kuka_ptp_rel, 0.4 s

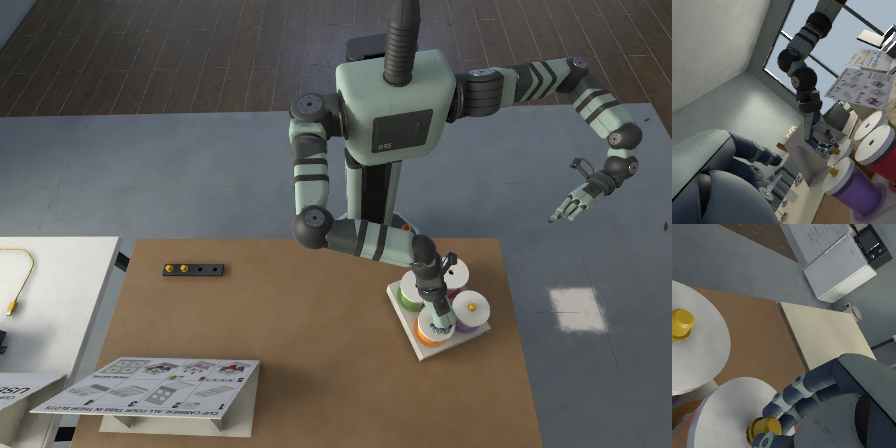R joints 89 12 83 88 62 32 -37, 543 23 171, 0 -1 -100, 96 28 0, 8, tips 12 27 105, 18 48 105, 4 47 105, -11 43 102. L joints 117 109 59 101 43 -58 -136, 356 375 257, 29 -55 -78, -37 69 -62, 61, tips 13 11 103, 13 -89 104, 6 -36 62, -8 -34 56. Torso joints 802. Base. Camera 734 -228 1106, -48 4 -87, 17 98 -5

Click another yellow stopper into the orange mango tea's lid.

R: PTP_REL {A1 -1.27, A2 -0.21, A3 -1.44, A4 -1.10, A5 -2.46, A6 0.56, A7 -1.38}
R: GRIP(0.0)
R: SET_thumb({thumb_x 1.1, thumb_y 2.8, thumb_z -1.3})
L: PTP_REL {A1 0.15, A2 -0.33, A3 -0.36, A4 -0.30, A5 -0.28, A6 -0.05, A7 0.15}
L: GRIP(60.5)
